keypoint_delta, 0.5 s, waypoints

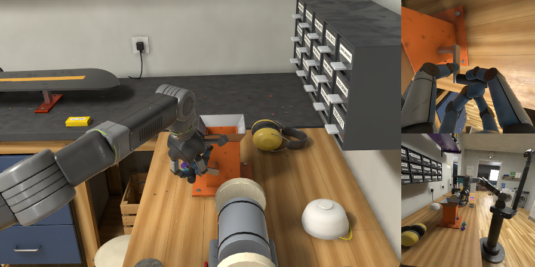R -46 591 977, 12 93 36, -78 31 -54, 38, tips 0 -35 147, 10 -6 142, -10 19 147, 20 0 104. Camera 710, -2 44 90, 100 5 0

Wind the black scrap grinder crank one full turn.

R519474499477510483524492515t500505500i494503497m510475486r500500500
